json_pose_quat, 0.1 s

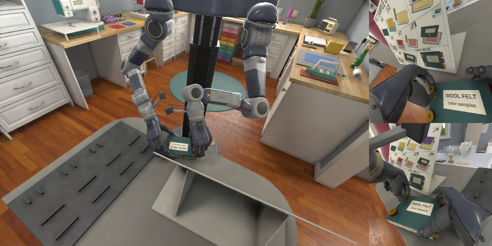R 426 -84 31, 4 70 -72, 100 3 9, 96, tips 18 -7 124, 21 114 119, 2 97 127, -13 115 117, -28 112 97. L 454 22 42, 0 0 -100, -87 -49 0, 21, tips 15 -28 124, 23 -65 125, 6 -64 125, -10 -40 66, -21 -39 60. Base. Camera 883 -4 597, -73 -5 -69, -14 99 7
{"right": {"position": [0.426, -0.084, 0.031], "rotation": [0.241, -0.635, -0.674, -0.290], "gripper": 0.096, "thumb": [0.018, -0.007, 0.124], "index": [0.021, 0.114, 0.119], "middle": [0.002, 0.097, 0.127], "ring": [-0.013, 0.115, 0.117], "little": [-0.028, 0.112, 0.097]}, "left": {"position": [0.454, 0.022, 0.042], "rotation": [0.001, 0.863, -0.506, 0.001], "gripper": 0.021, "thumb": [0.015, -0.028, 0.124], "index": [0.023, -0.065, 0.125], "middle": [0.006, -0.064, 0.125], "ring": [-0.010, -0.040, 0.066], "little": [-0.021, -0.039, 0.060]}, "base": [0.000, 0.000, 0.000]}

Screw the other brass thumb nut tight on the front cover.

{"right": {"position": [0.427, -0.084, 0.031], "rotation": [0.240, -0.635, -0.675, -0.291], "gripper": 0.081, "thumb": [0.017, -0.002, 0.124], "middle": [0.002, 0.093, 0.128], "ring": [-0.012, 0.115, 0.117], "little": [-0.028, 0.113, 0.096]}, "left": {"position": [0.453, 0.022, 0.041], "rotation": [0.001, 0.857, -0.515, 0.001], "gripper": 0.013, "thumb": [0.015, -0.032, 0.124], "index": [0.023, -0.062, 0.125], "middle": [0.006, -0.061, 0.125], "little": [-0.022, -0.039, 0.059]}}
